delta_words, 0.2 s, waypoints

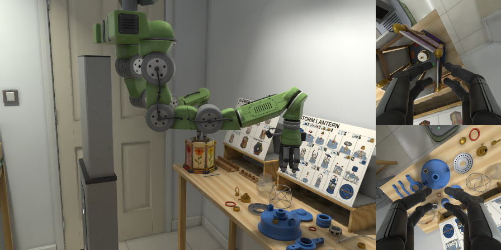R 377 380 1109, 0 100 3, 10 -3 99, 24, tips 19 -20 146, 18 20 146, -18 20 146, -18 -20 146. L 92 452 1860, -1 100 -8, 15 8 99, 23, tips 19 20 146, 18 -19 147, -18 -19 147, -18 19 147. Base. Camera 1431, 0 20 98, 100 -2 0

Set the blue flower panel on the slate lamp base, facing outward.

R right 0 tipaway 0 open 1t500500500i500499500m500501500r500500500 L left 3 up 20 near 2 open 2t500501500i500498500m500499500r500502500 B500500500
